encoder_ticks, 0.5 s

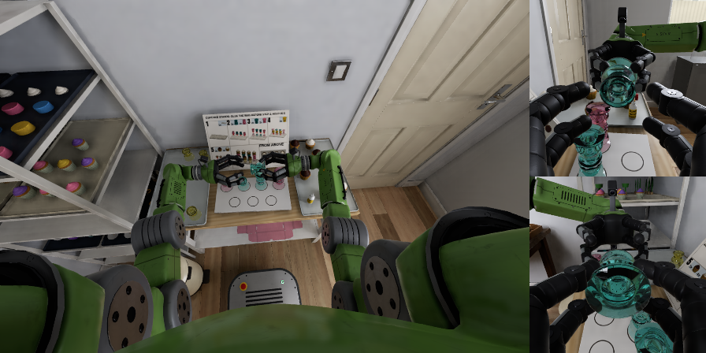R joints 12 -11 68 29 122 -121 36, 516 -39 239, 6 99 -15, 100 -6 0, 29, tips 19 -23 146, 18 22 146, -18 22 146, -18 -21 146. L joints 14 0 69 3 131 -129 28, 518 52 235, 0 -100 -1, -100 0 0, 51, tips 19 34 147, 18 -34 146, -18 -34 147, -18 34 146. Torso joints 757. Base. Camera 104 -7 811, 54 -5 -84, -9 -100 0
2185,1918,2821,2381,3439,670,2453,29,19,-23,146,18,22,146,-18,22,146,-18,-21,146,2202,2048,2833,2081,3543,582,2361,51,19,34,147,18,-34,146,-18,-34,147,-18,34,146,757,0,0,2048

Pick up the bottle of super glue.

2141,1927,2895,2421,3259,674,2551,14,19,-13,143,18,8,142,-18,9,142,-18,-10,143,2178,2021,2789,2123,3436,663,2274,51,19,34,147,18,-33,147,-18,-34,147,-18,34,146,757,0,0,2048
